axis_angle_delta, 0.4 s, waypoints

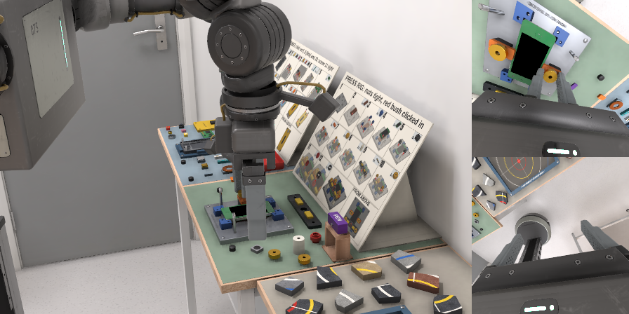R 487 -385 342, 0 0 -100, 0 -100 0, 110. L 449 248 58, 0 0 -100, -49 87 0, 26. Base. Camera 495 -1078 699, -4 92 -39, 100 2 -5

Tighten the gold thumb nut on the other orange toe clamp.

right position: 0.0 0.0 0.0; rotation: 0.28 -0.94 0.18 0.1
left position: -0.1 0.0 0.0; rotation: 0.00 0.00 1.00 6.5; gripper: 4.0
base: 0.0 0.0 0.0
